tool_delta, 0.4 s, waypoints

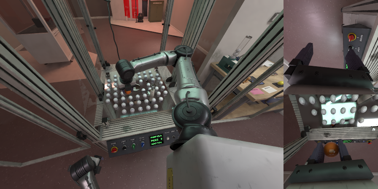R -90 435 406, -7 98 19, 95 0 32, 40. L -273 723 23, 0 100 0, 17 0 98, 94. Base. Head -80 50. Camera 1642, 0 77 64, 100 0 0

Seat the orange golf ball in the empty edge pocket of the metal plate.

R480501595500500500490 L500500597 B500500500 E501500
